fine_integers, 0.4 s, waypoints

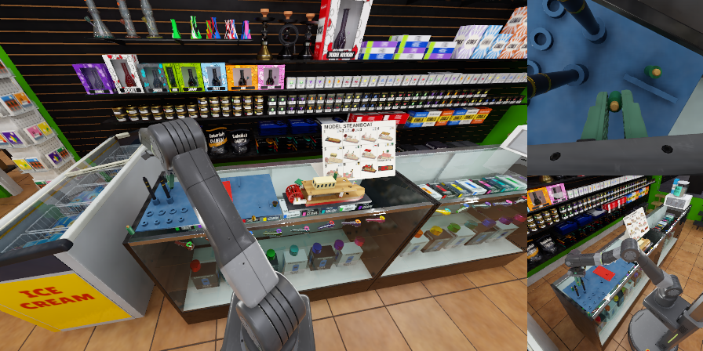R 522 481 71, -18 19 -97, 73 68 0, 13. Head 4 36. Camera -81 9 579, 81 5 -59, 7 -100 0
52207,48062,7085,-11506,-26583,-1451,1336,692,6281

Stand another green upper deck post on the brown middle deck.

52223,34287,10476,-11506,-26591,-1457,637,710,6283
